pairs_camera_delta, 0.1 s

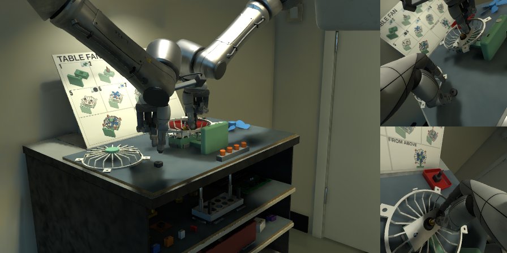R 10 -8 1179, 2 97 25, 25 -25 94, 7, tips 16 34 134, 18 65 135, 7 48 68, -11 46 61. L -78 41 966, 2 97 25, 38 22 -90, 19, tips 14 -26 134, 16 -75 135, 7 -46 80, -11 -44 71. Camera 346, -2 -97 -25

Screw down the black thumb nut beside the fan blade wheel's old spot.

R: position x=-1 y=+0 z=-1 rotation rx=+0.1 ry=+0.0 rz=-0.1 grip=-7 thumb thumb_x=+0 thumb_y=+0 thumb_z=-1 index index_x=-1 index_y=-1 index_z=-1 middle middle_x=+0 middle_y=+0 middle_z=+1 ring ring_x=+0 ring_y=+0 ring_z=+0 | L: position x=+0 y=+11 z=+3 grip=-2 thumb thumb_x=+0 thumb_y=-1 thumb_z=+0 index index_x=+0 index_y=+1 index_z=+0 middle middle_x=+0 middle_y=+0 middle_z=+0 ring ring_x=+0 ring_y=+0 ring_z=+0
